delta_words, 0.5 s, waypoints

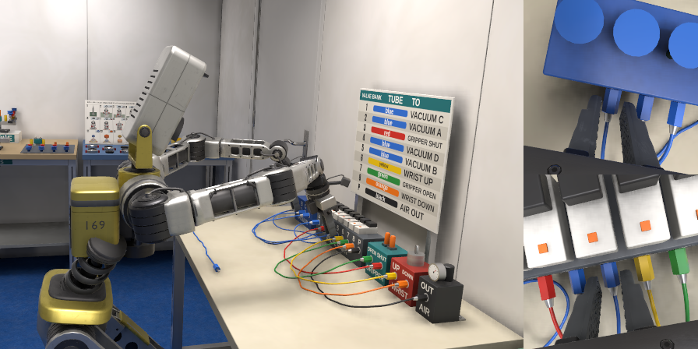R 232 458 1527, 36 93 13, 32 1 -95, 21. L 145 458 1800, 35 93 11, 29 1 -96, 21. Base. Camera 521, 1 19 98, 100 -6 0

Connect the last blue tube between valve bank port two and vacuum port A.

R left 88 up 34 near 45 cw 18 L left 102 up 33 near 3 tipnear 1 ccw 18 B500500500
